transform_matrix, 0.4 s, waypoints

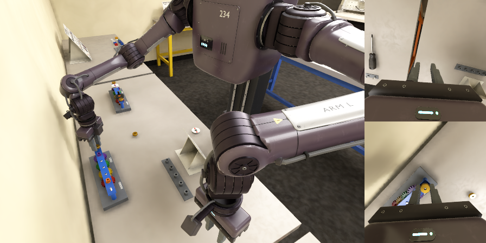R 534 -255 88, 0 -1 -100, -74 -68 1, 24. L 430 343 211, 0 0 -100, 0 -100 0, 28. Base. Camera 630 475 699, -49 -63 -60, -79 61 0
right matrix: 0.675 -0.738 -0.001 0.534 -0.738 -0.675 -0.007 -0.255 0.004 0.005 -1.000 0.088; gripper: 0.024
left matrix: 1.000 -0.003 0.003 0.430 -0.003 -1.000 -0.001 0.343 0.003 0.001 -1.000 0.211; gripper: 0.028
base: 0.000 0.000 0.000

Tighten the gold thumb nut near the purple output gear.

right matrix: 0.653 -0.758 0.001 0.533 -0.758 -0.653 -0.004 -0.255 0.004 0.001 -1.000 0.088; gripper: 0.038
